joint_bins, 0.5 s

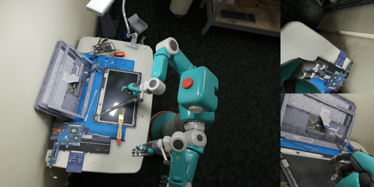R joints 141 27 -97 116 75 -87 131, 403 -13 120, 29 35 -89, 83 -56 5, 42, tips 10 -5 79, 10 65 79, 4 29 49, -7 27 43, -14 26 39. L joints 114 73 -45 142 72 -110 -128, 347 234 203, 99 10 10, -7 -27 96, 63, tips 10 8 81, 14 -69 82, 3 -70 83, -8 -70 80, -19 -69 68. Torso joints 73. Camera 409 274 862, -8 -38 -92, -99 -10 12

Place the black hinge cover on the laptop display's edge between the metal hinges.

111 88 111 84 149 95 145 66 128 137 125 128 118 125 128 128 128 128 128 128 128 128 128 128 128 128 128 128 128 128 255 128 128 128 128 128 128 128 128 128 128 128 128 128 128 128 128
